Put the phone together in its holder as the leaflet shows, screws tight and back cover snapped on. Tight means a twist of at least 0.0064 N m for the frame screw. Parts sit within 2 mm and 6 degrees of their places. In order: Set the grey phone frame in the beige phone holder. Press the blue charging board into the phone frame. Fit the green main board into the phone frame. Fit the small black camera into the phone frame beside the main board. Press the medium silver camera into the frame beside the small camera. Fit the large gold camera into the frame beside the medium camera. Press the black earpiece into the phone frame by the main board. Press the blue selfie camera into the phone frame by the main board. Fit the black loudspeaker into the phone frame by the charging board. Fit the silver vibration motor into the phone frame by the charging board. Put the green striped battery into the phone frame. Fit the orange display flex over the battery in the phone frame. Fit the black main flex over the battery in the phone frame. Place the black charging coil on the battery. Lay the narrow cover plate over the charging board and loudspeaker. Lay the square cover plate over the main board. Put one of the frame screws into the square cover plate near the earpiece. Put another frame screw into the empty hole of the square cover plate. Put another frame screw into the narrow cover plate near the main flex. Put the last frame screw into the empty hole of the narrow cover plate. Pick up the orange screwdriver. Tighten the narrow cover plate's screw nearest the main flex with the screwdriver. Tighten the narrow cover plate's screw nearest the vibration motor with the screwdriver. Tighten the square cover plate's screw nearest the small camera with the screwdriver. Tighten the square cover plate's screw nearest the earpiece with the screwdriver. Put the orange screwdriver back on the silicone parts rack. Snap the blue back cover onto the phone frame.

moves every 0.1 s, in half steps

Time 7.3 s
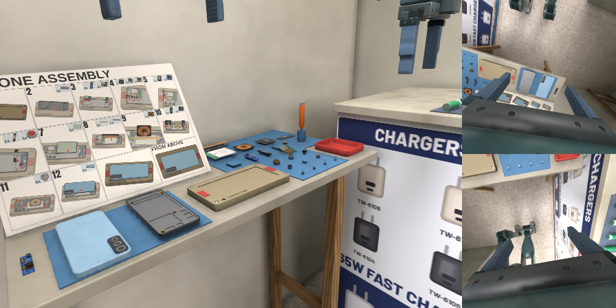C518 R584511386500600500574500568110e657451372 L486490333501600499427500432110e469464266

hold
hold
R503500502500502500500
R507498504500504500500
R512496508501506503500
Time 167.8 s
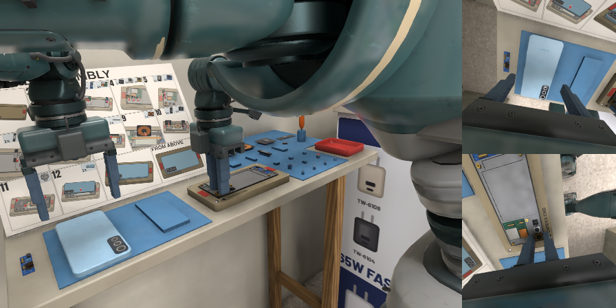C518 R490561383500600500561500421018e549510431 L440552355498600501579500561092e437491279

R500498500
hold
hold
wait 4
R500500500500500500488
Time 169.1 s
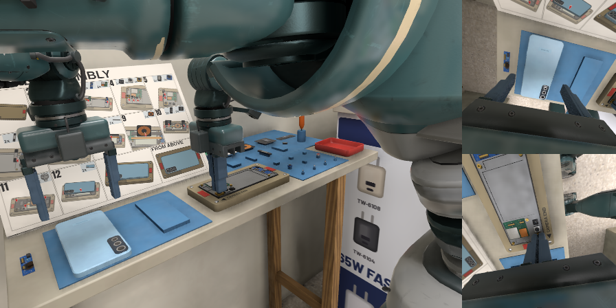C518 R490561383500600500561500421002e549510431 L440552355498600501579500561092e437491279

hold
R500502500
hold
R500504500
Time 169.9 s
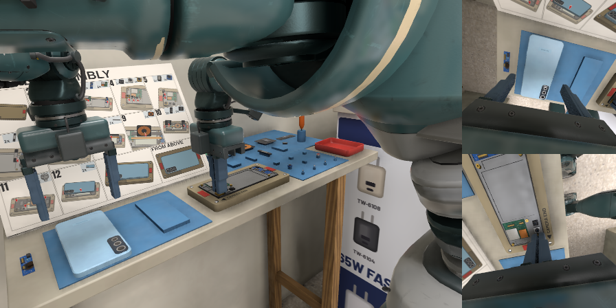C518 R491562383500600500561500421002e549510431 L440552355498600501579500561092e437491279

R500502500
hold
R500502500
hold
R500504500
hold
R498506499
hold
R500500500
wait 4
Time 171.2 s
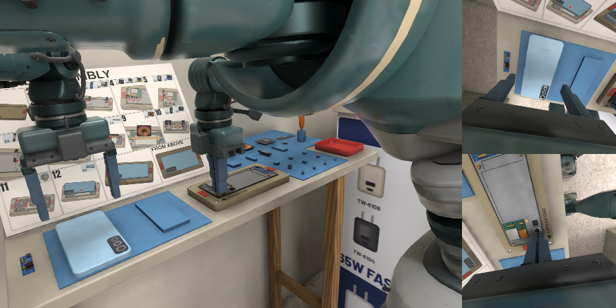C518 R491562383500600500561500421002e549510431 L440552355498600501579500561092e437491279

hold
R498500499500500500517
R497494500
R499486502
R504482511
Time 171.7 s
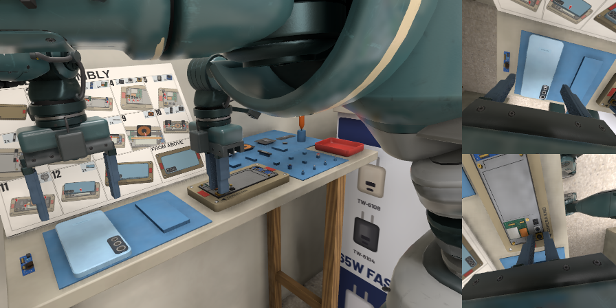C518 R490561383500600500561500421019e549509431 L440552355499600501579500561092e437491279

R511482518
R513482522
R515484524
R521490536500506500500
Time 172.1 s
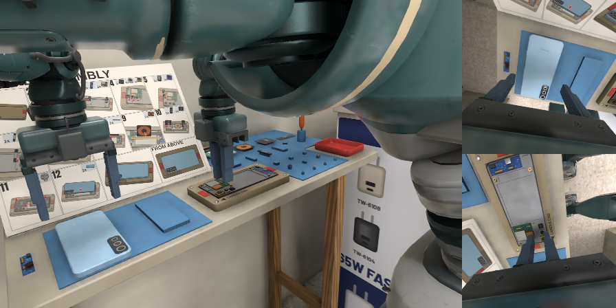C518 R493557387500600500561500421019e552507435 L440552355499600501579500561092e437491279

R527498548500514500500
R530502557501518498500
R530502557501518498500
R530500557501516498500
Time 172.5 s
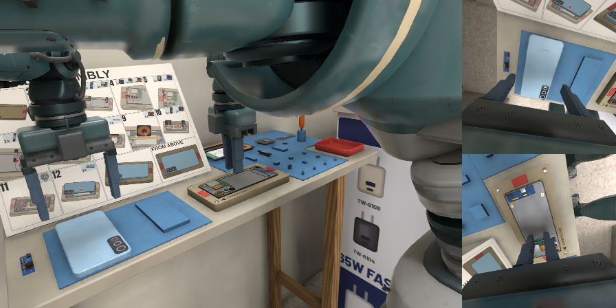C518 R499557398501600501552500415019e561507441 L440552355499600501579500561092e437491279

R530498557498516499500
R531500556498518499500
R531504556501518498500
R531504558501518498500
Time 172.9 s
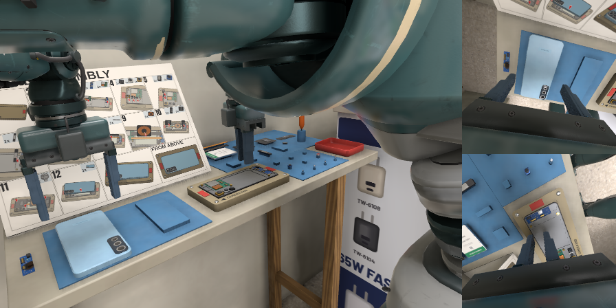C518 R505557409501600500542499409019e572507447 L440552355499600501579500561092e437491279

R531500558501516498500
R533500557501516498500
R533500557501518498500
R533502557500518500500
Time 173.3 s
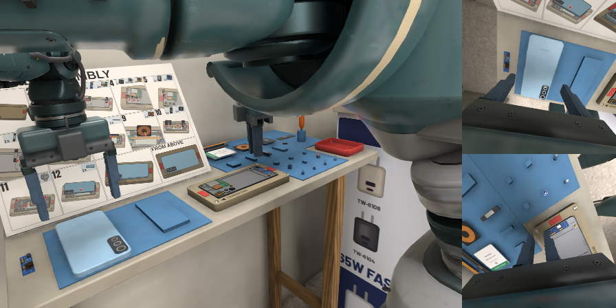C518 R512557423502600501529500404019e582506450 L440552354499600501579500561092e437491279

R531504558500518500500
R531504558501518498500
R531502558500518497500
R531502558500516497500
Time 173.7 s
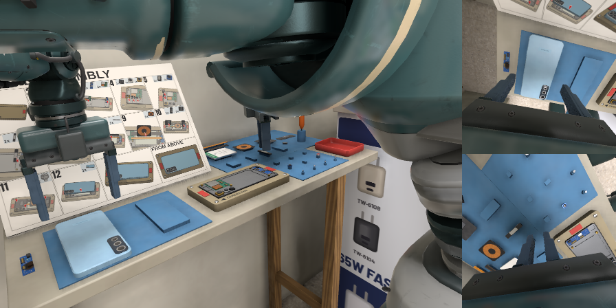C518 R519558436503600500516500401019e592505452 L440552355499600501579500561092e437491279

R530500557500516500500
R527500558500518500500
R529500559501518498500
R529500559501516498500
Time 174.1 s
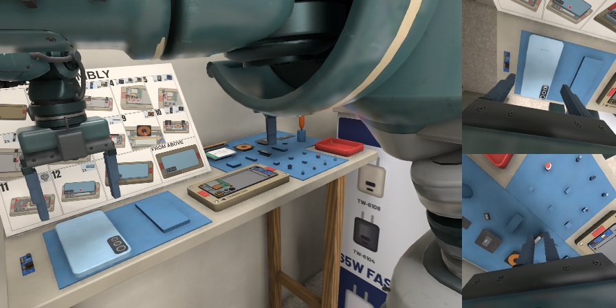C518 R525558447503600499505499400019e600504453 L440552355498600501579500561092e437491279

R530500560501516498500
R529500559500518500500
R530500557500518500500
R531500558501518498500
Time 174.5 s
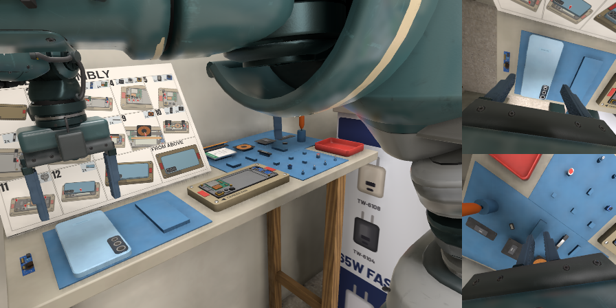C518 R532558461504600499490499400019e606503453 L440552355499600501579500561092e437491279

R529502554501516498500
R522506541
R512514524
R508518516
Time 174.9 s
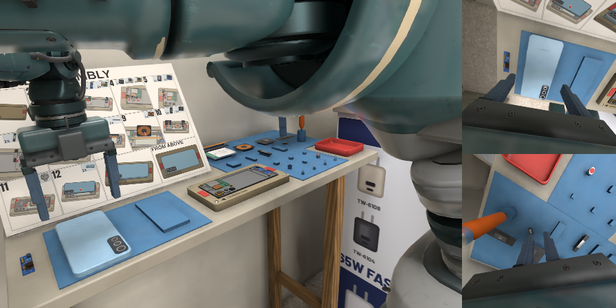C518 R536559469504600499483500401019e609503453 L440552355498600501579501561092e437491279

R508520516
R509518514
R508516513
R506512509
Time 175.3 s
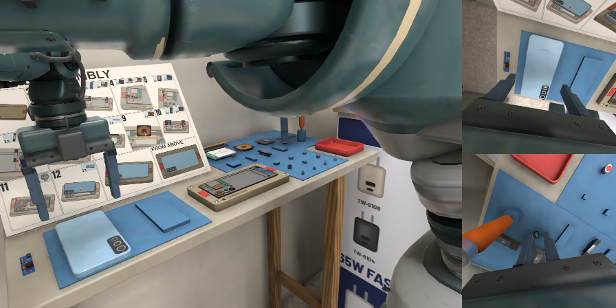C518 R538563473505600499483500401019e609504453 L440552355498600501579500561092e437491279

R502510504
R500508503
R500506503
hold
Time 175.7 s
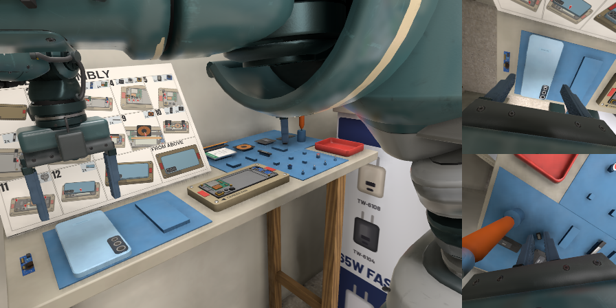C518 R539565474505600499483500401019e609505452 L440552355498600501579500561092e437491279

hold
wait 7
R500502500
R501506498
R501510498
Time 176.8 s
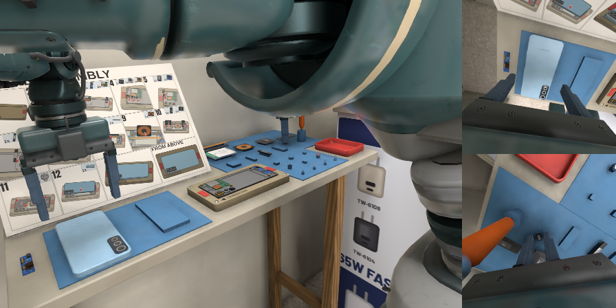C518 R539566474505600499483500401019e610505452 L440552355498600501579500561092e437491279

R500508500
R500506500
R500504500
R500504500
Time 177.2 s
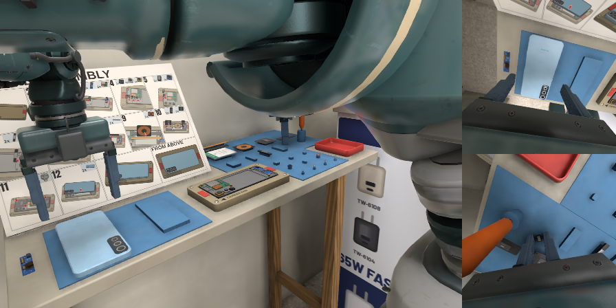C518 R539567474504600499483500401019e609506452 L440552355498600501579500561092e437491279

hold
hold
hold
R501500498500500500488
hold
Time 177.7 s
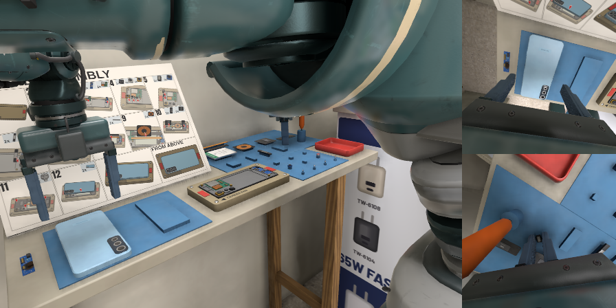C518 R539567473504600499483500401010e609506452 L440552355498600501579500561092e437491279

hold
R500500500500500500497
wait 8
R500496500
R502492501
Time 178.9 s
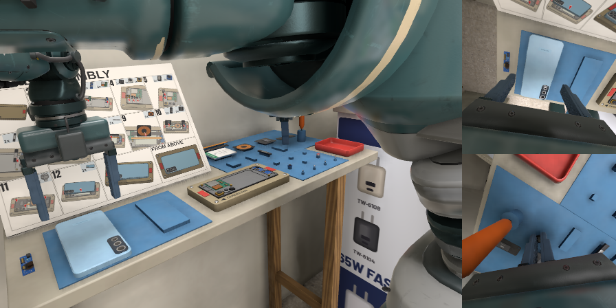C518 R539566473505600499483500401008e610506452 L440552355498600501579500561092e437491279

R500490503
R498490499
R495486494
R491482488
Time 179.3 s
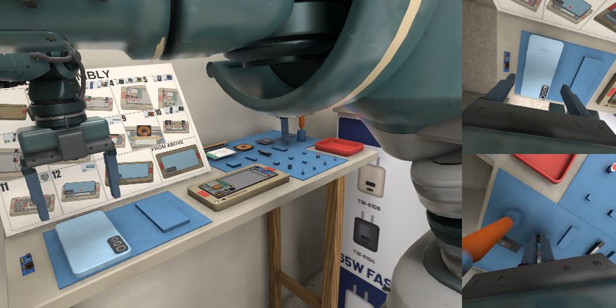C518 R538564473504600499483500401008e610505452 L440552355498600501579501561092e437491279

R491480486
R492482487
R492482487
R491482486
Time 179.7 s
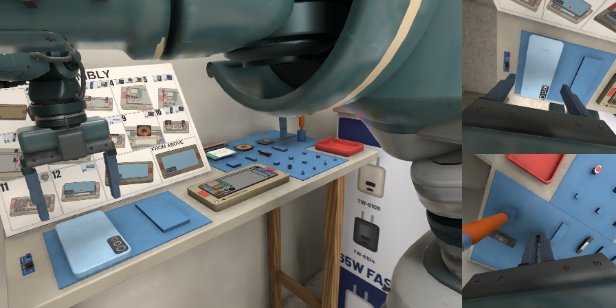C518 R537560470504600499483500401008e609504453 L440552355498600501579501561092e437491279

R484486478
R476492469
R470496463
R470496460
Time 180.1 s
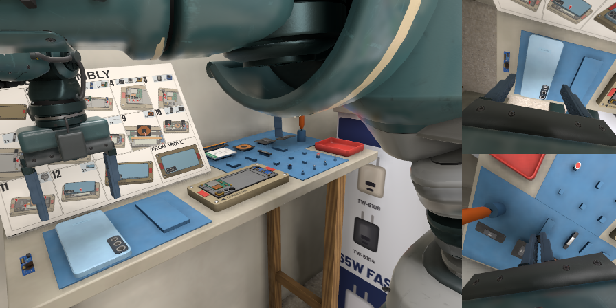C518 R532558464504600499483500401008e605504453 L440552355498600501579501561092e437491279

R466498455500506500500
R464500448500514500500
R462502444500518500500
R463502442500518500500
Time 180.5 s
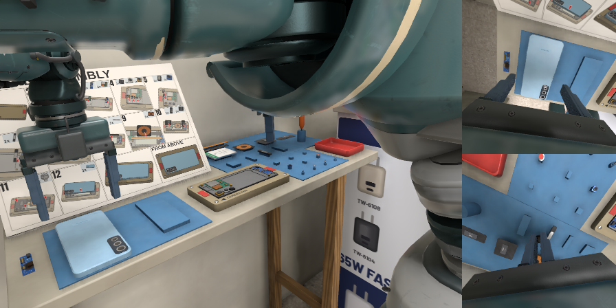C518 R524558452504600499474500404008e599505453 L440552355498600501579501561092e437491279

R465500444500518500500
R465500444499518502500
R462500444499518502500
R462500444500518500500
